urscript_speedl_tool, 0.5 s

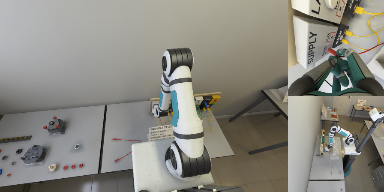R 110 898 502, -6 87 50, -50 41 -77, 20, tips 0 32 87, 11 0 146, -8 -8 125, -3 10 146, 18 4 102. Base. Camera 1875, 0 80 60, 100 0 0

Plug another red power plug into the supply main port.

speedl(in_tool([-0.004, -0.005, 0.002, 0.00, 0.00, 0.00]), a=5)
rq_move(221)
set_thumb([0.000, 0.000, 0.000])
set_index([0.000, 0.000, 0.000])
set_middle([0.000, 0.000, 0.000])
set_ring([0.000, 0.000, 0.000])
set_little([0.000, 0.000, 0.000])
set_base([0.000, 0.000, 0.000])
